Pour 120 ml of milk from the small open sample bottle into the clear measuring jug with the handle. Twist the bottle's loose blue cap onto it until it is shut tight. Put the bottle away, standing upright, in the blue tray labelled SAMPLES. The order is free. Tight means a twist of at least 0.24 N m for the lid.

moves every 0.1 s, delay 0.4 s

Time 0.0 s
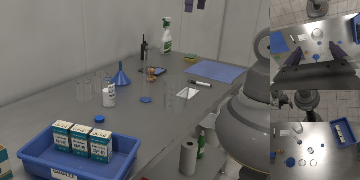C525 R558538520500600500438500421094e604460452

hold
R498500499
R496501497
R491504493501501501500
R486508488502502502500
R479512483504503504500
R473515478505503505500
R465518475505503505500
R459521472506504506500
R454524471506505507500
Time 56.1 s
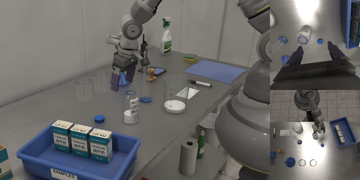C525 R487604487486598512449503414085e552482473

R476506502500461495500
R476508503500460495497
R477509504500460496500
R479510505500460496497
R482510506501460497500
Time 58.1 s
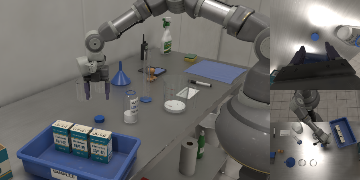C525 R463623495500600500600500506068e538523501

R501522501500476500500
R501519502500480500500
R502514501500486500500
R501510501500490500500
hold
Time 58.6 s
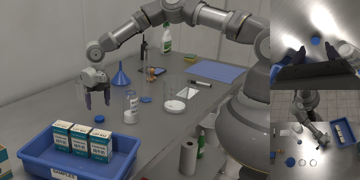C525 R463633496500600500588500547068e537533504

hold
hold
hold
R500501500
R500503499
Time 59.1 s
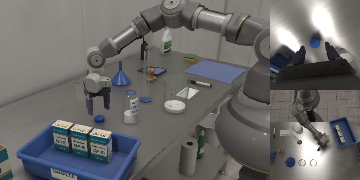C525 R463638497500600500579500561068e536537505

R500506499
R500509499500500500503
R500512500
R500514500500500501493
R501516500
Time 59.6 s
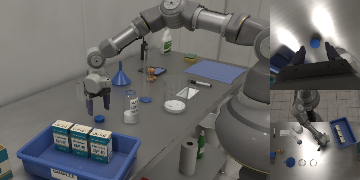C525 R463638497500600500579500562068e536538505

R501516500500500501486
R501515499500500500500
R501513499500500500481
R501511499
R501507499
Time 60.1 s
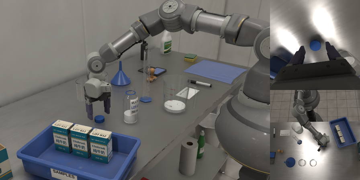C525 R463643497500600500579500562071e535541505

R501504500
hold
hold
R500500500500500500460
R500500500500500500460
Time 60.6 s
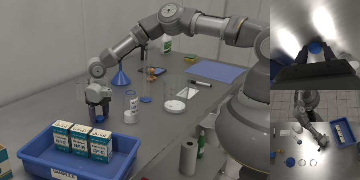C525 R464648496500600500579500562052e535544504

R500499499500500500460
hold
R500499499500500500460
R500500500500500500490
R500500500500500500490
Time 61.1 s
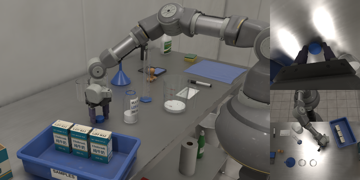C525 R464648496500600500579500562052e535544504

R500500500500500500490
hold
hold
hold
hold
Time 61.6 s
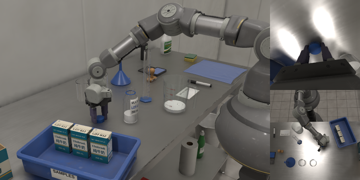C525 R464648496500600500579500562041e535544504

R500497500
R500495500
R500491500
R500487500
R501481500
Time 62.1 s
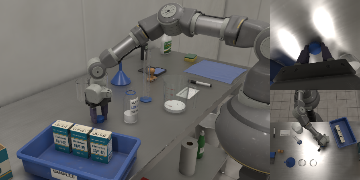C525 R464648496500600500579500562041e535544504

R501476500
R502473500
R501470500e507482504
R502467500
R502464500
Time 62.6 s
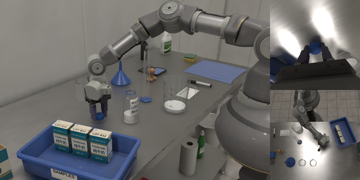C525 R463644496500600500579500562041e535542504

R503462500
R506461500
R508460501
R511459500
R514460500
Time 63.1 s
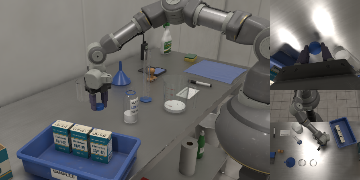C525 R464633496499600500579500562041e538534506

R516462500
R519467499e519474506
R521471500
R524477500
R527482501
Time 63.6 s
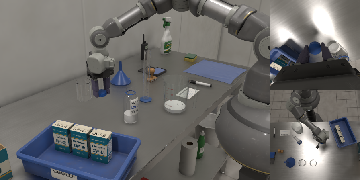C525 R468617496499600500579500562041e543522507

R532486502
R536488502
R537491503
R536494502
R532500502
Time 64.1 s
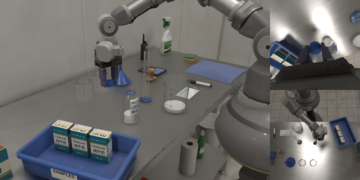C525 R476607496499600500579500562041e551512509

R528504501
R523507501
R518508501
R513507501
R509506500
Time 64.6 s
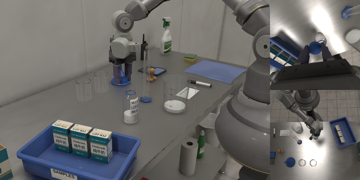C525 R490604497499600500579500562041e561503511

hold
hold
R501500500
hold
hold
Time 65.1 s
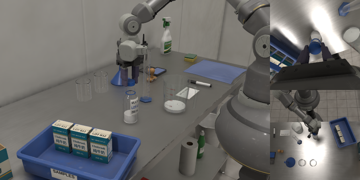C525 R496607498500600500579500562041e565502513

R501500499
R501502499
R501504499
R501506499
R501507499
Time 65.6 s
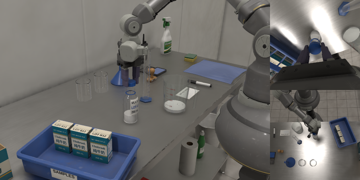C525 R496607498500600500579500562041e565502513

R501508500
R501508500e498507504
R501509500
R500508500
R500507500
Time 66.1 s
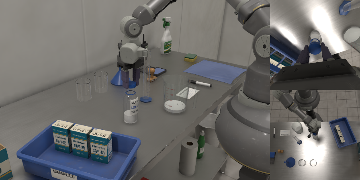C525 R496609497500600500579500562041e565502513

R500506500
R500507500
R500508500
R500508500
R500503500
